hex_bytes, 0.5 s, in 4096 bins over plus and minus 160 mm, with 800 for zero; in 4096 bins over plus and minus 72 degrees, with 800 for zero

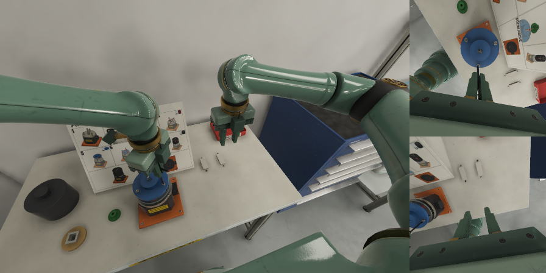R 75 369 343, 0 100 0, 96 0 29, 30. L -130 393 243, 1 100 0, 33 -1 95, 4. Base. Camera 630, 0 72 70, 100 0 0

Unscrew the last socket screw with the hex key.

800800800800800800B918018087F88077FBE5EFFF800800800
